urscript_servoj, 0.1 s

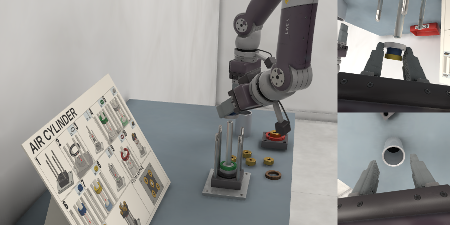R joints 17 62 20 62 1 36 -1, 531 -331 103, 0 1 -100, 27 96 1, 59. L joints -18 32 48 99 -19 -53 1, 484 -10 193, 66 -49 -58, 60 80 0, 37. Torso joints 888. Base. Camera 173 1162 633, 34 -87 -35, -93 -37 1
servoj([0.2950, 1.0748, 0.3507, 1.0819, 0.0109, 0.6341, -0.0255]) # right
rq_move(94) # right
servoj([-0.3141, 0.5508, 0.8334, 1.7242, -0.3338, -0.9288, 0.0177]) # left
rq_move(154) # left
set_torso([0.888])
set_base([0.000, 0.000, 0.0000])

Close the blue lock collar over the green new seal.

servoj([-0.3075, 0.5680, 0.8429, 1.7147, -0.3366, -0.9451, 0.0111]) # left
rq_move(255) # left
